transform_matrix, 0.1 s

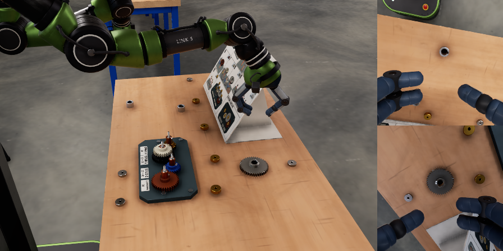R 728 -117 190, -1 0 -100, -93 37 1, 36, tips 0 -27 129, 12 26 130, -12 26 131. L 364 307 185, 0 -1 -100, -11 99 -1, 38, tips 0 29 129, 12 -27 131, -12 -27 131. Base. Camera 470 -949 698, 7 84 -53, 99 -10 -2
right matrix: -0.372 -0.928 -0.007 0.728 -0.928 0.372 -0.003 -0.117 0.005 0.006 -1.000 0.190; gripper: 0.036; thumb: 0.000 -0.027 0.129; index: 0.012 0.026 0.130; middle: -0.012 0.026 0.131
left matrix: -0.994 -0.106 0.002 0.364 -0.106 0.994 -0.008 0.307 -0.001 -0.008 -1.000 0.185; gripper: 0.038; thumb: 0.000 0.029 0.129; index: 0.012 -0.027 0.131; middle: -0.012 -0.027 0.131
base: 0.000 0.000 0.000

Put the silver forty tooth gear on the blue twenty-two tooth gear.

right matrix: -0.356 -0.935 -0.004 0.736 -0.935 0.356 0.004 -0.108 -0.002 0.005 -1.000 0.192; gripper: 0.035
left matrix: -0.988 -0.154 -0.005 0.359 -0.154 0.988 -0.002 0.321 0.006 -0.001 -1.000 0.186; gripper: 0.039; thumb: 0.000 0.029 0.130
